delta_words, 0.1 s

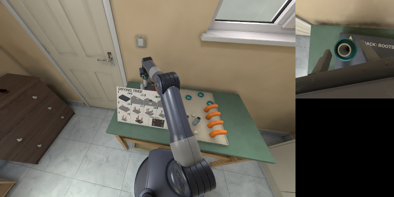R -21 577 749, -9 88 47, 98 0 19, 70. Base. Head 10 51. Camera 769, 0 77 63, 100 0 0

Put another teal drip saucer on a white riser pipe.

R right 16 up 26 near 5 tipnear 1 cw 1 B500500500
